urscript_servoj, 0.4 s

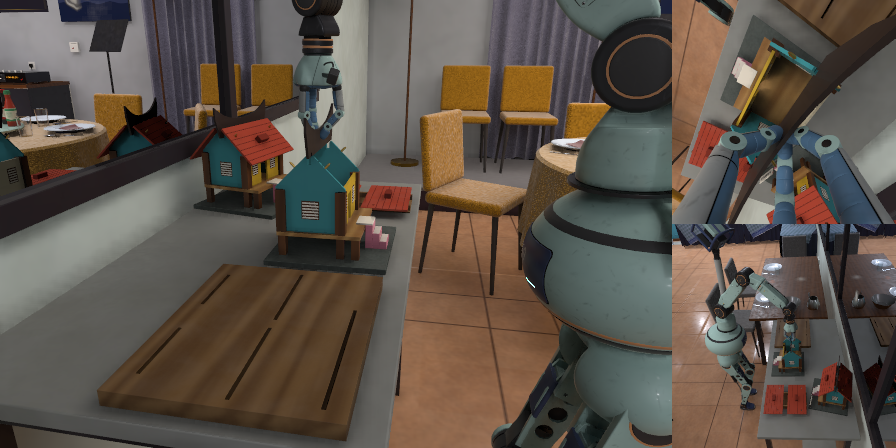R joints 23 31 92 1 52 -24, 499 -208 227, 1 -1 -100, 100 1 1, 0, tips 0 -10 146, 4 5 145, -5 5 145. Torso joints 322. Base. Camera 281 782 388, 17 -93 -33, -98 -18 0
servoj([0.3935, 0.5377, 1.6127, 0.0229, 0.9151, -0.4135])
rq_move(255)
set_thumb([0.000, -0.010, 0.146])
set_index([0.004, 0.005, 0.145])
set_middle([-0.005, 0.005, 0.145])
set_torso([0.322])
set_base([0.000, 0.000, 0.0000])

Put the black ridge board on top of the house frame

servoj([0.3898, 0.5524, 1.6227, 0.0225, 0.8907, -0.4102])
rq_move(183)
set_thumb([0.000, 0.021, 0.123])
set_index([-0.029, -0.017, 0.109])
set_middle([0.027, -0.015, 0.111])
set_base([0.000, 0.000, 0.0001])
